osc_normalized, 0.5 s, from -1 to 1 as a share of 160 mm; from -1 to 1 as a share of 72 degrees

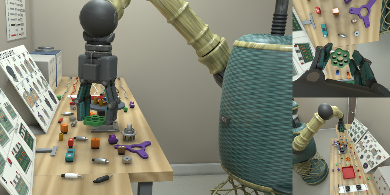R 632 165 154, 1 -1 -100, -89 46 -1, 61. Camera 668 894 375, -21 -95 -23, -98 20 5

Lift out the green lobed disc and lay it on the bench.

[0.102, 0.629, -0.621, 0.001, 0.001, -0.007, 0.02]
